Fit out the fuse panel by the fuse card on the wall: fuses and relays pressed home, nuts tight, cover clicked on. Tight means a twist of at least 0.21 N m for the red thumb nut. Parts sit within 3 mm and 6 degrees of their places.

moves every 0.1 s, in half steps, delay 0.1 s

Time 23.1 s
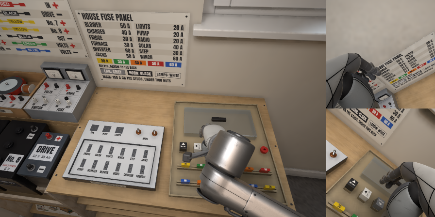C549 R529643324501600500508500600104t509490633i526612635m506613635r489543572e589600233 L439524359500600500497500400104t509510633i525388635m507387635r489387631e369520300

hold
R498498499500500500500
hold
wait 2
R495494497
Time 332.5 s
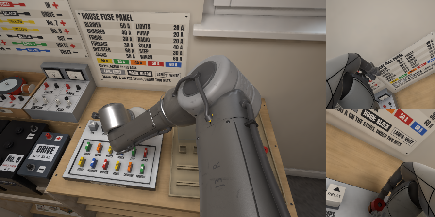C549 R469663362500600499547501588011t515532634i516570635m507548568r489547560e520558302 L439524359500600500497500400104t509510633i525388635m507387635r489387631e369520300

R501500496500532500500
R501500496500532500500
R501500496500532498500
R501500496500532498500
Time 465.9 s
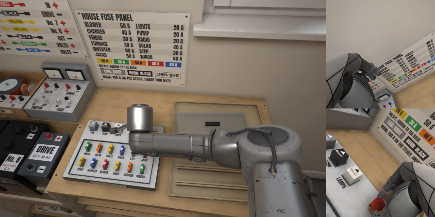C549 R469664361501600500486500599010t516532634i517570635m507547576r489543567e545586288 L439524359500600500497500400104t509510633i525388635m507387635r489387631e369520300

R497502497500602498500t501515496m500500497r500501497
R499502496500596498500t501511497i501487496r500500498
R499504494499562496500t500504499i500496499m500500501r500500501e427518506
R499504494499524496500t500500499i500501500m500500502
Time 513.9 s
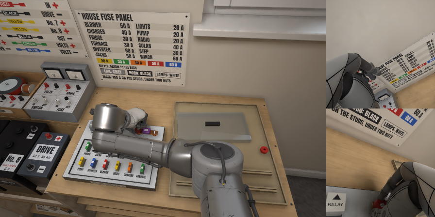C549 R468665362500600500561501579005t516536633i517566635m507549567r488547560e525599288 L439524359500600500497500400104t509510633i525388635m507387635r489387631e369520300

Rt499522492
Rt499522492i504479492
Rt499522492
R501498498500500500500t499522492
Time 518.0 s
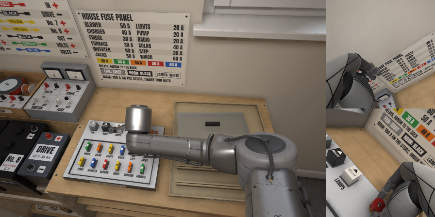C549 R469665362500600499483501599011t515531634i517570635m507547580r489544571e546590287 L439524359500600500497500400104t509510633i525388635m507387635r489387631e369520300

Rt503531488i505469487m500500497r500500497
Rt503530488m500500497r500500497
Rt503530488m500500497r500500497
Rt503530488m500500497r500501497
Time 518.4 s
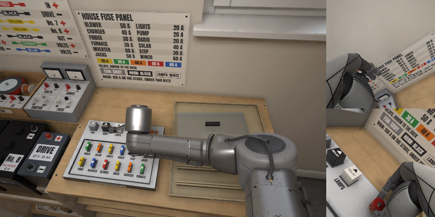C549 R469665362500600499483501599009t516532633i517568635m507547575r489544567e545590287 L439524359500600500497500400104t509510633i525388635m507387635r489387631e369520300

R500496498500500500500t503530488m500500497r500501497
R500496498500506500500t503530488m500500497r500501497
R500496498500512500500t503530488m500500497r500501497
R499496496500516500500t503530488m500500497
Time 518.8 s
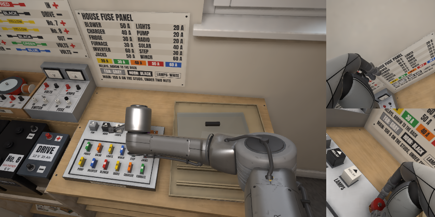C549 R469665362500600499485501599009t516532634i516568635m507547571r489545563e545590287 L439524359500600500497500400104t509510633i525388635m507387635r489387631e369520300

R499496496500516500500t503530488m500501498r500501498
R499496496500516500500t503530488r500501499
R499496496500516500500t503530488
R499496496500516500500t503530488m500501499r500501500
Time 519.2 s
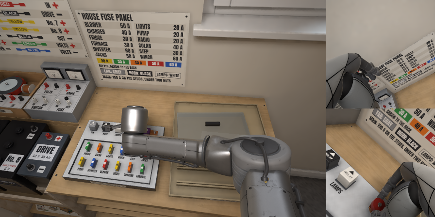C549 R469665362500600499496501600010t516532634i517568635m507548568r489546560e544592286 L439524359500600500497500400104t509510633i525388635m507387635r489387631e369520300

R499496496502516500500t503530488
R499498496502512500500t503530488
R499498496500508498500t503530488
R499496496500508498500t503530488
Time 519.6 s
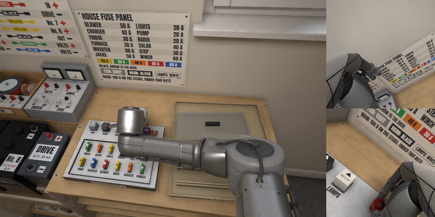C549 R469665362499600500506500600010t516532634i517568635m507549567r489547560e542594286 L439524359500600500497500400104t509510633i525388635m507387635r489387631e369520300

R499496496500508500500t503530488
R499498496500506500500t503530488
R501498496500506500500t503530488
R501496496500506500500t503530488
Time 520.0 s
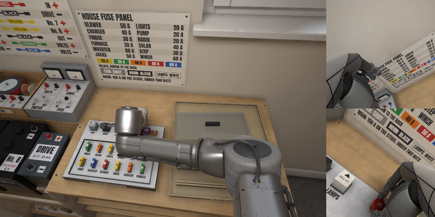C549 R469665362500600499510501600010t516532634i517568635m507549567r489547560e540594286 L439524359500600500497500400104t509510633i525388635m507387635r489387631e369520300

R501498496500506500500t503530488
R499498496500508500500t503530488
R499496496500508500500t503530488
R500498498500500500500t503530488
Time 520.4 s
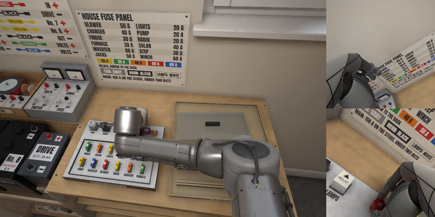C549 R469665362500600499513501599010t516532634i517568635m507549567r489547560e540595286 L439524359500600500497500400104t509510633i525388635m507387635r489387631e369520300

Rt503530488
Rt503531488
Rt503531488
Rt503531488
Rt502527490i504473489
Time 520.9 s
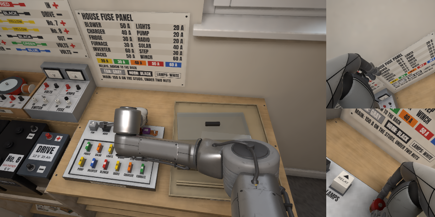C549 R469665362499600499513501599010t516532634i517568635m507549567r489547560e540595286 L439524359500600500497500400104t509510633i525388635m507387635r489387631e369520300

R501498496t501513496i502487496
Rt500499500i499500500
Ri495501500
Rt500499500
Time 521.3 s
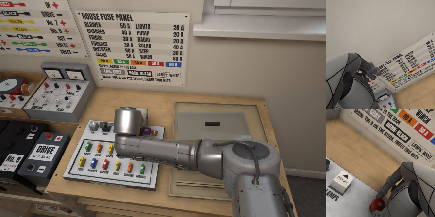C549 R469665362499600499513501599012t515531634i519569636m507549567r489547560e540595286 L439524359500600500497500400104t509510633i525388635m507387635r489387631e369520300

R501492498t500499500i499500500
R501486498t500498500i499501499
R501478498t499494500i499505499m500499503r500499502
R501470498i498507499m500499506r500498506
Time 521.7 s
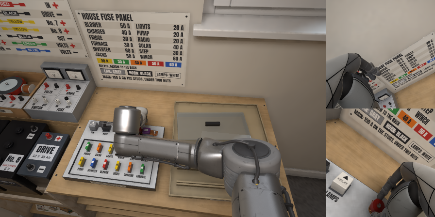C549 R469663362499600499513501599015t515529634i517571635m507549567r489547560e540594286 L439524359500600500497500400104t509510633i525388635m507387635r489387631e369520300

R501466498m499499506r500497507
R499466496t500499500i499502500m499500507r500498507
R499476496i500500501m499500506r500499505
R500488498m500499505
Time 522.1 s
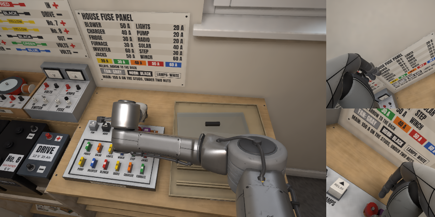C549 R469657361499600499513501599022t514524634i516577635m507548575r489544568e542592287 L439524359500600500497500400104t509510633i525388635m507387635r489387631e369520300

Rm500499504r500500502
Rm500500502
hold
R507490496
R517482496t500499501
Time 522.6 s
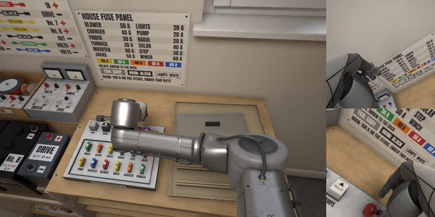C549 R469656362499600499513501599021t514525634i516578636m507547580r489544571e542591287 L439524359500600500497500400104t509510633i525388635m507387635r489387631e369520300

R535468493501498498500e532474498
R555454488501496498500
R569458487500494498500
R575478485
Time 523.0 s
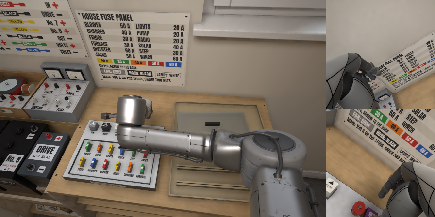C549 R476650361501600500512500599022t514524635i516577636m507547580r489544571e549586286 L439524359500600500497500400104t509510633i525388635m507387635r489387631e369520300

R580492484498494500500e565480471
R585496485500494500500
R589496484500494500500
R591498483500494500500
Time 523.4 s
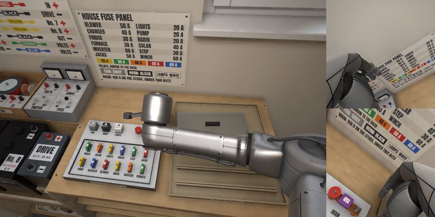C549 R493647358501600500508500600022t514524635i516577636m507547580r489544571e564582279 L439524359500600500497500400104t509510633i525388635m507387635r489387631e369520300

R593498485500494500500e561472456
R595498484498492500500
R595496484498492500500
R595496482500494500500
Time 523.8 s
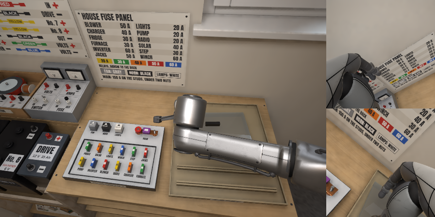C549 R513647355501600500503500600022t514524635i516577636m507547580r489544571e578577269 L439524359500600500497500400104t509510633i525388635m507387635r489387631e369520300

R596496482500494500500
R594498480500492500500e542466454
R592498481500492500500
R593496483500494500500
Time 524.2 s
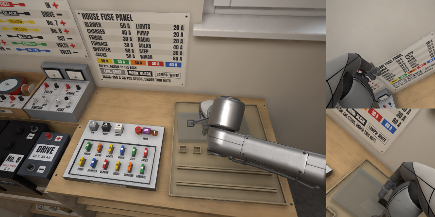C549 R534647351501600500497500600022t514524635i516577636m507547580r489544571e589570258 L440524359500600500497500400104t509510633i525388635m507387635r489387631e369520300

R589496484500494500500
R584496483500494500500
R582496483500494500500
R579496484e515468478
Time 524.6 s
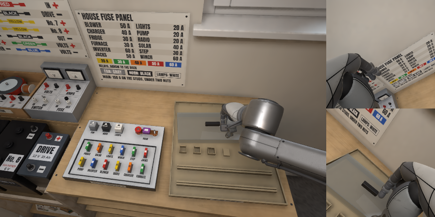C549 R553647348501600500492500600022t514524635i516577636m507547580r489544571e596563248 L440524359500600500497500400104t509510633i525388635m507387635r489387631e369520300

R575498485500496500500
R570500484
R564500486500498498500
R558498485500498498500
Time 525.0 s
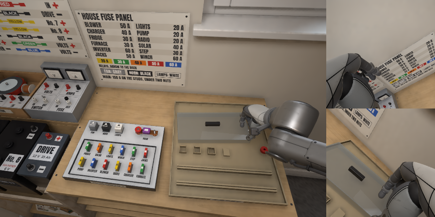C549 R570647345500600500489500599022t514524635i516577636m507547580r489544571e599557243 L440524359500600500497500400104t509510633i525388635m507387635r489387631e369520300

R553498489
R547502490
R545512491
R543526489
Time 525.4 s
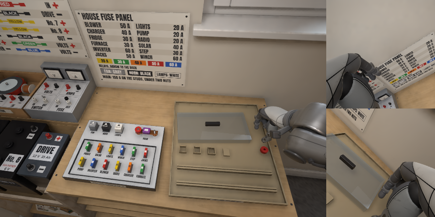C549 R582647343501600500488501599022t514524635i516577636m507547580r489544571e600554240 L440524359500600500497500400104t509510633i525388635m507387635r489387631e369520300

R539538490
R533544494
R525544494
R515540494
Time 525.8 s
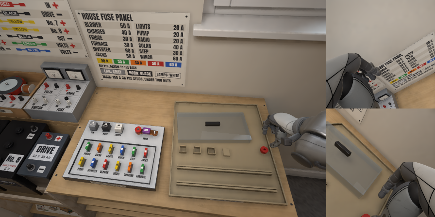C549 R591655341501600499488501599022t514524635i516577636m507547580r489544571e600556241 L440524359500600500497500400104t509510633i525388635m507387635r489387631e369520300

R505540495
R500538498
R498536499
R498530499
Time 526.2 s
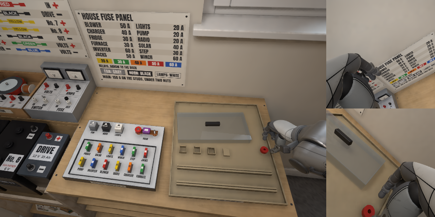C549 R593664341501600499488501599022t514524635i516577636m507547580r489544571e598562243 L439524359500600500497500400104t509510633i525388635m507387635r489387631e369520300

R495520497
R498508499
hold
hold
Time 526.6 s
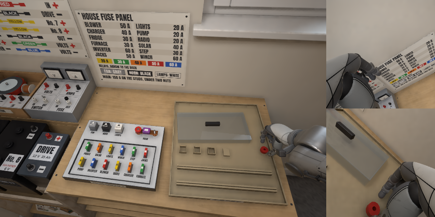C549 R593669341501600499488501599022t514524635i516577636m507547580r489544571e597566244 L440524359500600500497500400104t509510633i525388635m507387635r489387631e369520300

R497498495
hold
hold
hold
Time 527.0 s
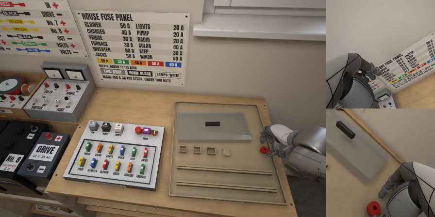C549 R593670341501600499488501599022t514524635i516577636m507547580r489544571e597567244 L440524359500600500497500400104t509510633i525388635m507387635r489387631e369520300

hold
hold
R495496497
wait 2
R495502497t500501500
R495508497
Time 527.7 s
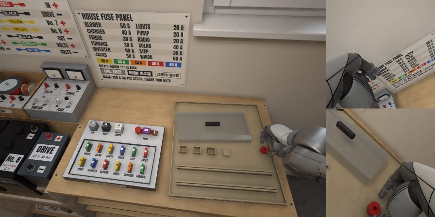C549 R593669341501600499488501599022t514524635i516577636m507547580r489544571e597567243 L440524359500600500497500400104t509510633i525388635m507387635r489387631e369520300

R495510497500498500500
R497510497t500502500i500498500
R499510496
R499508494
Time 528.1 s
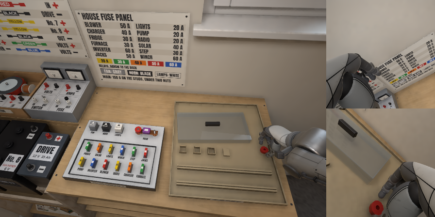C549 R593672341501600499487501599021t514525635i516577636m507547580r489544571e597568244 L440524359500600500497500400104t509510633i525388635m507387635r489387631e369520300

R497502497
R495500497
hold
hold
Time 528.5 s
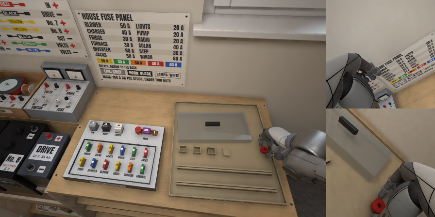C549 R593673341501600499487501599019t514526635i516576636m507547580r489544571e597569244 L440524359500600500497500400104t509510633i525388635m507387635r489387631e369520300

hold
R497498497i500499499
Rt500502500i500497500
R497496497i500497500
Rt500505499i500497500
Rt500500499i500499500
Rt501502500i500498500
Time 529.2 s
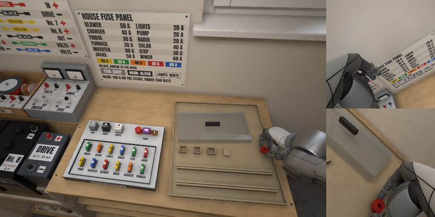C549 R593673341501600499487501599016t515528635i517573636m507547580r489544571e597569244 L439524359500600500497500400104t509510633i525388635m507387635r489387631e369520300

Rt501504500i500495500
Rt501504500
Rt501504500i500494500
Rt500503499i500496499
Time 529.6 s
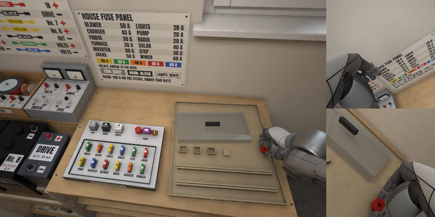C549 R593673341501600499487501599012t515531634i517571636m507547580r489544571e597569244 L440524359500600500497500400104t509510633i525388635m507387635r489387631e369520300

Rt501508498i501491497m500500498r500500498
Rt501513496i502487495m500500496r500500497
Rt501513496i502488496r500500497
Rt501514497i502488497m500500497r500500497
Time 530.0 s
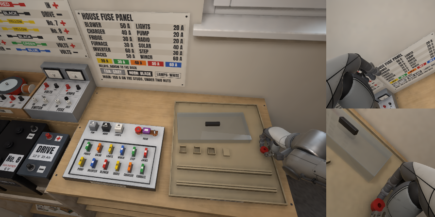C549 R593673341501600499487501599010t515531634i517569635m507547578r489544569e597569244 L440524359500600500497500400104t509510633i525388635m507387635r489387631e369520300

Rt501513497m500500497r500500497
Rt501513497m500500497r500500497
Rt501512496i501487496m500500497r500501497
Rt501512497m500500497r500501497
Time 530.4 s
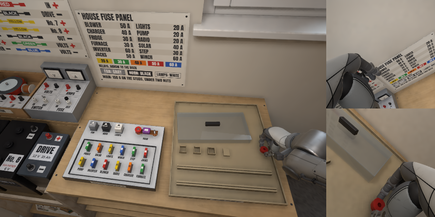C549 R593673341501600499487501599010t516532634i517569636m507547574r489544566e597569244 L440524359500600500497500400104t509510633i525388635m507387635r489387631e369520300

Rt501512497m500500497r500501497
R498496499t501513496m500500497r500501497
R498492499t501513496m500500497
R495484497t501513496m500501498r500501498
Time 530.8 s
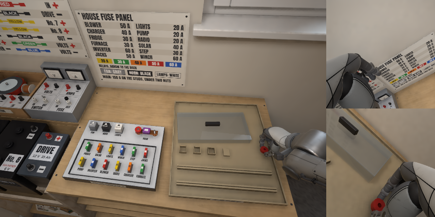C549 R593673341501600499487501599010t515532634i516569635m507548570r489545562e597569244 L440524359500600500497500400104t509510633i525388635m507387635r489387631e369520300

R497476495t501513497m500501498r500501499
R497466497t500513497
R495454497t500513497e505466503
R483434498500500502500t500513496
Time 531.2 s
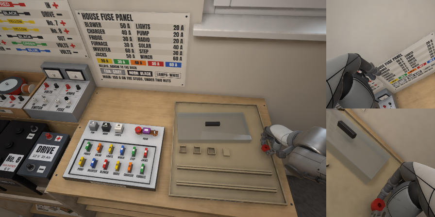C549 R593669341501600500487501599011t515532634i516569635m507549568r489546560e598566243 L440524359500600500497500400104t509510633i525388635m507387635r489387631e369520300

R473414499t500513496
R459418500500498500500t500513496
R448436505500496500500t500513497
R442462508t500513497
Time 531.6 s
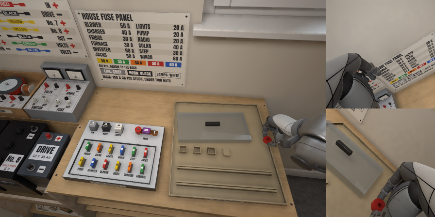C549 R588654341501600500487500599010t516532634i516569635m507549567r489546560e600556240 L440524359500600500497500400104t509510633i525388635m507387635r489387631e369520300

R438480509498496500500t500513497
R430492509498494500500t500513496e489508523
R420494512500492500500t500513496
R412494512500492502500t500513496
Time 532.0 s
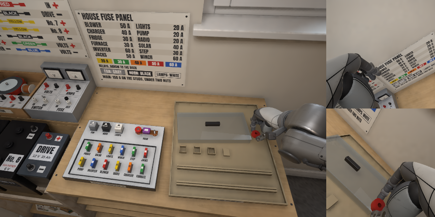C549 R575649344501600499484501599011t515532634i516569635m507549567r489546560e599556242 L440524359500600500497500400104t509510633i525388635m507387635r489387631e369520300

R408496511500492502500t500513496
R402496512500492500500t500513497
R398496513502492500500t500513497e476526543
R397494516502492500500t500513497
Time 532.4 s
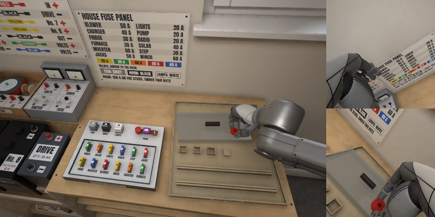C549 R556648347500600499478501598010t516532634i516569635m507549567r489546560e596561248 L439524359500600500497500400104t509510633i525388635m507387635r489387631e369520300

R395492516500492500500t500513496
R395492516500492500500t500513496
R396494514500492500500t500513496
R400494513500492500500t499513496
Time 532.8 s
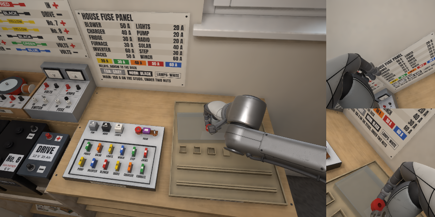C549 R535647351501600500472500596010t516532634i516569635m507549567r489546560e590566257 L439524359500600500497500400104t509510633i525388635m507387635r489387631e369520300

R404494512500492500500t499513496e456518553
R408492513502492500500t499513497
R413494514502492500500t499513497
R419498512500494502500t499513497
